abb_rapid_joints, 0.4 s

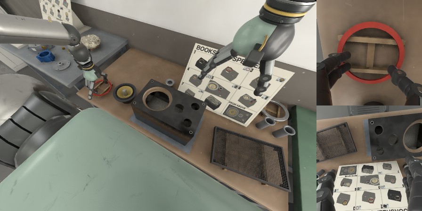R joints 137 15 -97 105 -84 46 90, 411 -14 353, 0 0 -100, 0 100 0, 126, tips 0 -75 145, 23 74 147, 0 74 147, -23 74 147. L joints 10 109 -37 107 -60 10 -77, 331 594 40, 0 1 -100, 100 2 0, 68, tips 0 44 145, 23 -42 146, 0 -42 146, -23 -103 129. Torso joints 655. Base. Camera 112 39 587, 45 27 -85, 52 -85 0
T_ROB_R: MoveAbsJ [137.4,14.7,-96.9,104.5,-83.7,45.7,89.5], vmax, fine, tool0;
T_ROB_R: g_MoveTo 126.1;
T_ROB_R: Set_thumb [0.0,-75.3,145.1];
T_ROB_R: Set_index [23.0,73.6,146.7];
T_ROB_R: Set_middle [0.0,73.6,146.7];
T_ROB_R: Set_ring [-23.0,73.6,146.7];
T_ROB_L: MoveAbsJ [9.9,108.6,-37.1,106.6,-59.6,9.9,-77.2], vmax, fine, tool0;
T_ROB_L: g_MoveTo 68.5;
T_ROB_L: Set_thumb [0.0,44.0,144.9];
T_ROB_L: Set_index [23.0,-42.2,146.5];
T_ROB_L: Set_middle [0.0,-42.2,146.5];
T_ROB_L: Set_ring [-23.0,-102.5,129.2];
Set_torso [655.2];
Set_base [0.0,0.0,0.0];

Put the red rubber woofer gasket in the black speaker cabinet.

T_ROB_L: MoveAbsJ [9.3,107.5,-37.6,106.1,-58.8,8.8,-77.5], vmax, fine, tool0;
T_ROB_L: g_MoveTo 68.4;
T_ROB_L: Set_thumb [0.0,44.5,145.1];
T_ROB_L: Set_index [23.0,-42.2,146.2];
T_ROB_L: Set_middle [0.0,-42.2,146.2];
T_ROB_L: Set_ring [-23.0,-102.9,129.4];
Set_base [0.0,0.1,0.0];
